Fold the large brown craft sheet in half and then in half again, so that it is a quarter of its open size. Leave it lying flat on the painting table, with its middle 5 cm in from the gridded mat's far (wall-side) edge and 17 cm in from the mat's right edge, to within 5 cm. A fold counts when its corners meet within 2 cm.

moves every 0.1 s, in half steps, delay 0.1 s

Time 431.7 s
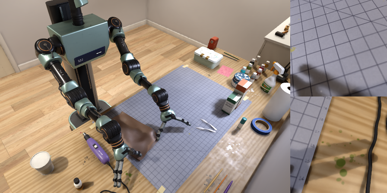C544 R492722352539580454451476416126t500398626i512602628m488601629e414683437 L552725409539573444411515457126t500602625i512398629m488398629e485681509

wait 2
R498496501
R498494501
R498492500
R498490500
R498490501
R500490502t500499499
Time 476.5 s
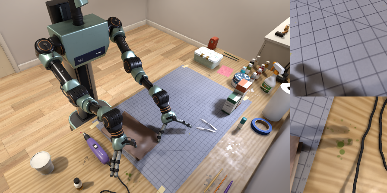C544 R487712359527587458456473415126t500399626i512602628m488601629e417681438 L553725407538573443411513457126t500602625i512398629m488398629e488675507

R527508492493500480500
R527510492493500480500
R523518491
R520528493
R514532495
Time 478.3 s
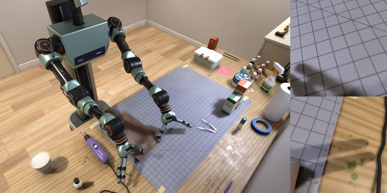C544 R496722356539580454452475416126t500399626i512602628m488601629e417682439 L553725407539573444411513457126t500602625i512398629m488398629e488675507

R495504497
R493504494
R491504494
R492504492t500499500
R492504492 Lt500498502
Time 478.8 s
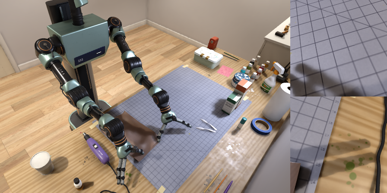C544 R495722355539580454451476416126t500398625i512602628m488601629e416682438 L553725407538573443411513456126t500602625i512398629m488398629e488675507

R492502492
R491504494
R491504494
R491504494t500502501
R491504494498500501500
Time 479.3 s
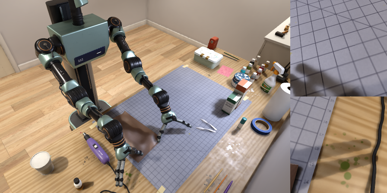C544 R493723353539580454451476416126t500396625i512602628m488601629e415681437 L553725407539573444411513456126t500602625i512398629m488398629e488675507

hold
Rt500502501
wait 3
L499512506
L499514506
L499516506
hold
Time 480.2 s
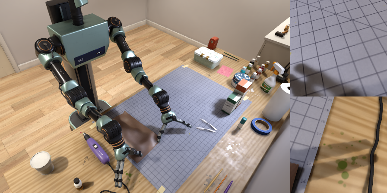C544 R493723353540580454451476416126t500398625i512602628m488601629e415681437 L553725407538573443411513456126t500602625i512398629m488398629e488675507

L499516506
hold
L499516506t500497503
hold
hold
R497504497t500500501 L497516505
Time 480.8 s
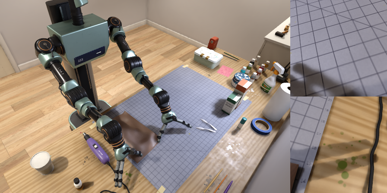C544 R493723353540580454451476416126t500398625i512602628m488601629e415681437 L553726407538573443411512456126t500603625i512398629m488398629e489674507

R493504494 Lt500496503
R491504494 L497518505
R491504494
R491504494 Lt500496503
R492504492t500503502
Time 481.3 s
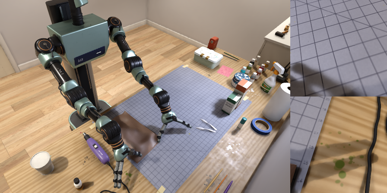C544 R492722352540580454451476416126t500396625i512602628m488601629e414681436 L553726406537573443411512457126t500602625i512398629m488398629e489674507

R491504494
hold
R497506497t500503502
hold
hold
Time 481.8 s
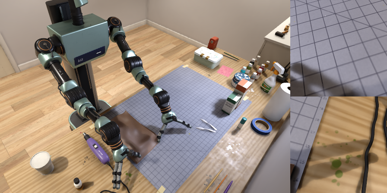C544 R491722351540580454451476416126t500398625i512602628m488601629e414681436 L553726406537573442411511457126t500602625i512398629m488398629e489674507

hold
hold
Lt500496503
hold
hold
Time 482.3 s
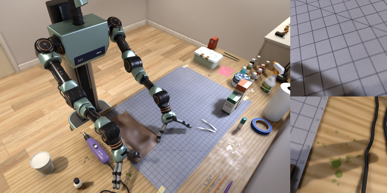C544 R491722351540580454451476416126t500398625i512602628m488601629e414681436 L553726406537573442411511457126t500602625i512398629m488398629e489674507

hold
R498498501
R500488502
R503476505
R505466505t500501501
R505458505
R505456505t500499499
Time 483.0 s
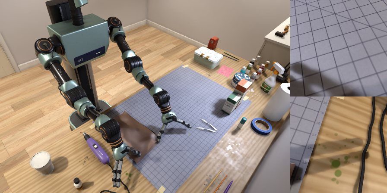C544 R491718351539580454451475416126t500400627i512602628m488601629e414681436 L553726406537573442410511457126t500602625i512398629m488398629e489674507

R503472505t500498499
R501490502
hold
hold
hold
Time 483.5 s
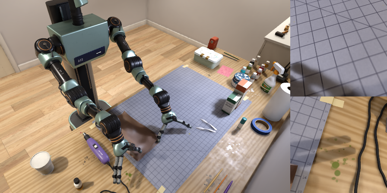C544 R492712352539579453451475416126t500398626i512602628m488601629e415680436 L553726406537573442410511457126t500602625i512398629m488398629e489674507

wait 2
L497506505509498488500
L495494505512498484500
L495484505510498486500
L495478505t500497503
L493470504t500499502
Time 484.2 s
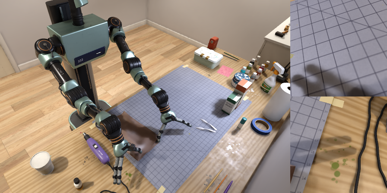C544 R492713352539580454451475416126t500398626i512602628m488601629e415680436 L553724406541574446411518457126t500600627i512398629m488398629e487675506

L489464503t500502499
L488468505t500503498
L488478505t500502498
L493488504t500502498
hold
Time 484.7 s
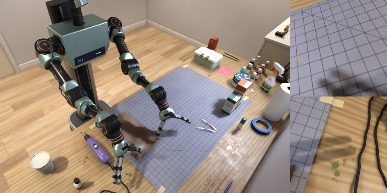C544 R492712352539580453451475416126t500398626i512602628m488601629e415680436 L550717407543573447412520457126t500601627i512398629m488398629e484678506

L497496503
hold
hold
R504484524510502494500 L503496521497500503500
R513474548519504488500 L506494541494500507500
R516470560524504487500 L509498554495502505500
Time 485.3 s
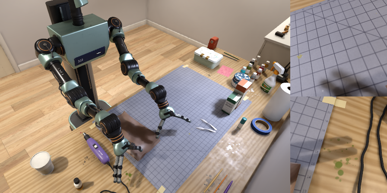C544 R493711354541580457450480416126t500398626i512602628m488601629e415681436 L551716409542573446412518457126t500602626i512398629m488398629e483680507

R516476560526504488500 L509504554
R517480558526502488500 L506518543
R517488558524502487500 L502526527
R515494557524504487500 L499528514
R515500557524504487500 L497526505
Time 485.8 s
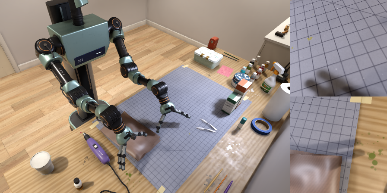C544 R498706370549583473446505416126t500398626i512602628m488601629e416683439 L552720419540573444411516457126t500602626i512398629m488398629e481691515

R515504557526504486500 L496520501
R514506553524504487500 L498512500
R510504535515502491500
R503500513505500497500 L498500501
hold
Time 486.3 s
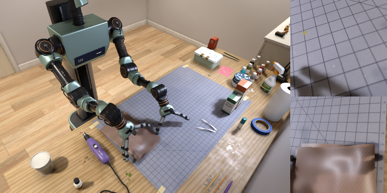C544 R501708382557581486445525420126t500398626i512602628m488601629e415687443 L552724419540573444411516457126t500602625i512398629m488398629e481692515

L498498501
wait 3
L500498500
Lt500499500
hold
hold
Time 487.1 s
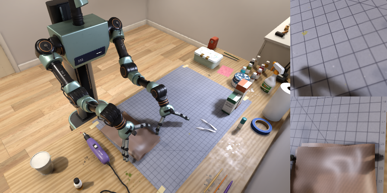C544 R501708382556581486445525420126t500398626i512602628m488601629e415687443 L552724419540573444411516457126t500601626i512398629m488398629e481692515

Rt500501501i500499501m500500501
Rt500507507i500492507m500493506 Lt500501500
Rt500517514i500482513m500483513
Rt500523517i500475516m500475516
Rt500521514i500478513m500478513
hold
Rm500493503
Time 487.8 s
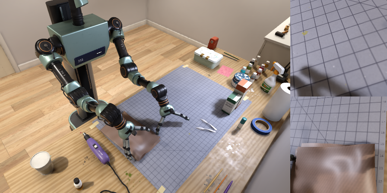C544 R501708382556581486445525420126t500418642i512581644m488581644e415687443 L552724419540573444411516457126t500602626i512398629m488398629e481692515

hold
Ri500499500
R500508502
R501526504
R502536507
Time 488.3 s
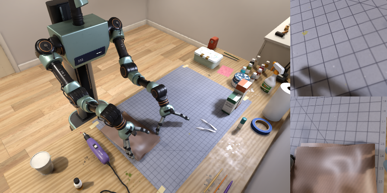C544 R501709382556581486445525420126t500425646i512574647m488574647e415688443 L552724419540573444411516457126t500602626i512398629m488398629e481692515

R502534507 Lt500500499
R504522507
R505512512
R507502514
R507496514
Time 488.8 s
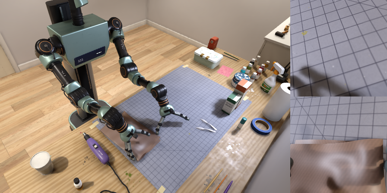C544 R503716384556582487445525420126t500425646i512574647m488574647e415690445 L552724419540573444411516457126t500601626i512398629m488398629e481692515

R507494514
R507496514
R507496512
R506496510 Lt500502499
R504496507
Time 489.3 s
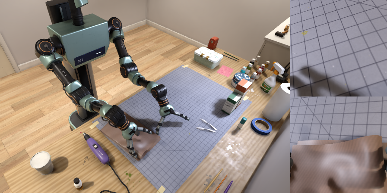C544 R505716387556581486445525420126t500425646i512574647m488574647e416690447 L552724419540573444411516457126t500601626i512398629m488398629e481692515

hold
Lt500501499
hold
Lt500500499
hold
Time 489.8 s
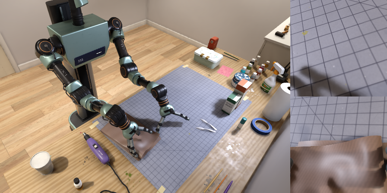C544 R505715387556581486445525420126t500425646i512574647m488574647e416690448 L552724419540573444411516457126t500602626i512398629m488398629e481692515

R498498501
R495498497 L502496507
R490498491 L507494512
R485496486 L511484513
R484492482 L512472509t500502499
R486482482 L508458500
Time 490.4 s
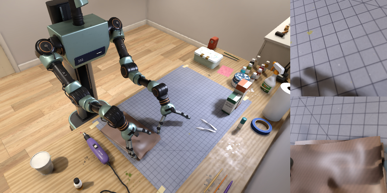C544 R503715385556582486445525420126t500425646i512574647m488574647e415690446 L554723421540573444411516457126t500601626i512398629m488398629e482692516

R487472485 L502450490t500501499
R488464489 L495452472
R490462491 L486464455
R493466494 L480482448
R495476497 L481498452
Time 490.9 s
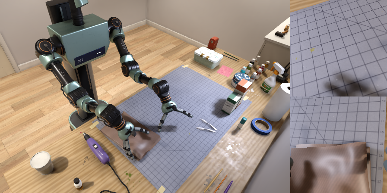C544 R501708381556581486445525420126t500425646i512574647m488574647e414688442 L553713414540573444411516457126t500601626i512398629m488398629e484685511

R498486500 L487502470
hold
hold
hold
hold
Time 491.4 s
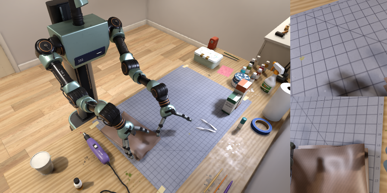C544 R501706381556581486445525420126t500425646i512574647m488574647e415686441 L551713408540573444411516457126t500601626i512398629m488398629e484680507

hold
R497496503 L499496504
R497488503e500488498 L499488504e504486499
R500476502e502476499 L500476502e505472497
R500464502e502464499 L500464502e505460497
R500458502e502458499 L497458503e504456499
R500448502e503450497 L497448503e502450499
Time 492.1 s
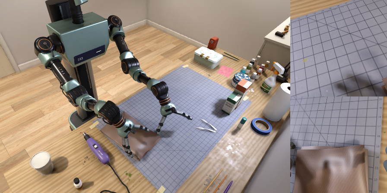C544 R500702381556581486445525420126t500425646i512574647m488574647e415683441 L551709408540573444411516457126t500601626i512398629m488398629e484676507

R500442502e503448497 L497442503e503448497
R497446503e503450497 L500446502e505448497
R498454501e500452498 L500452502e505448497
R500454502e500452498 L499454504e504448499
R500450502e502450499 L499452504e504448499
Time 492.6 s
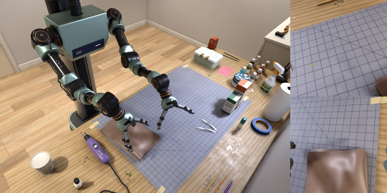C544 R500689381556582486445525420126t500425646i512574647m488574647e415671441 L551696408540573444411516457126t500601626i512398629m488398629e484664507

R499450504e502450499 L497452503e504448499
R497454503e500452498 L497452503e505448497
R498454501e500452498 L498452501e505448497
R500454502e503452497 L500454502e505450497
R500454502e503452497 L500454502e505452497
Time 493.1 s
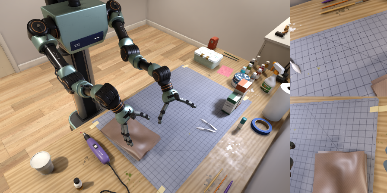C544 R500676381556581486445525420126t500425646i512574647m488574647e415658441 L551684408540573444411516457126t500601626i512398629m488398629e484652507

R500454502e503454497 L499456504e504452499
R498456501e500454498 L497456503e504452499
R498456501e500452498 L497456503e504450499
R500452502e502450499 L497452503e504448499
R499450504e502450499 L499452504e505448497
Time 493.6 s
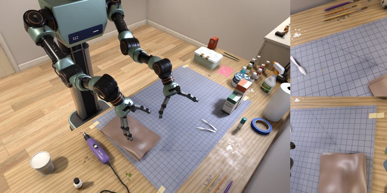C544 R500665381556581486445525420126t500425646i512574647m488574647e415647441 L551673408540573444411516457126t500601626i512398629m488398629e484641507

R499452504e502452499 L499452504e505448497
R499460504e500454498 L500456502e504448499
R500470502e500458500 L497468503e504454499
R498480501e500472498 L497480503e504468499
hold
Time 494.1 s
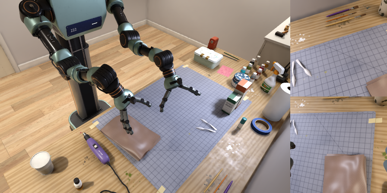C544 R501654381556581486445525420126t500425646i512574647m488574647e415636441 L551662408540573444411516457126t500601626i512398629m488398629e484629508

hold
R500496502 L500496502
hold
hold
R490496514504508509500 L511484521499498498500
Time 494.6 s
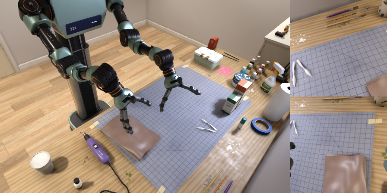C544 R500654380556582486445525420126t500425646i512574647m488574647e415635441 L551661408540573444411516457126t500601626i512398629m488398629e484628508

R484496525510514517500 L525474539495498495500
R483494529511516521500 L534468547494498492500
R481496528511516523500 L530470545496500493500
R480512530509510523500 L524474535497500495500
R478532532507502520500 L519480525497500495500
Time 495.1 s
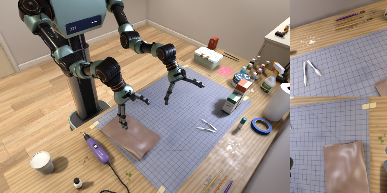C544 R497653385543589487433522429126t500425646i512574647m488574647e418633444 L557656416544569442412519456126t500601626i512398629m488398629e485634512

R475542533505498520500 L515482522497498495500
R477542534503498519500 L515484522497498497500
R477538534503498519500 L515482524497500497500
R477540535506498518500 L515482524497500495500
R477538535506498518500 L515484522
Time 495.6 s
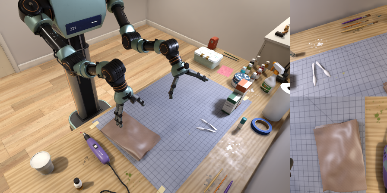C544 R491664394526596492430513430126t500425646i512574647m488574647e420636449 L562651422546566441413520455126t500601626i512398629m488398629e487637516

R474542537507498520500 L517482523497498495500
R466556547511498523500 L521476530495498495500
R457570557516498529500 L527472540496498493500
R451574564517498531500 L532468545496500493500
R453568565517498531500 L529470542496500493500
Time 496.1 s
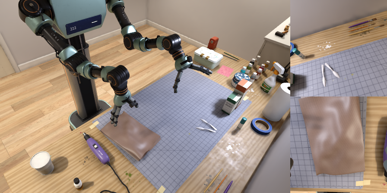C544 R482679405506600501430505429126t500425646i512574647m488574647e420640455 L568646429550562439415523453126t500601626i512398629m488398629e489640520

R451568564519498530500 L518480527
R450564560522500528500
R451562558524500529500
R454560554524500529500
R456556551522498526500
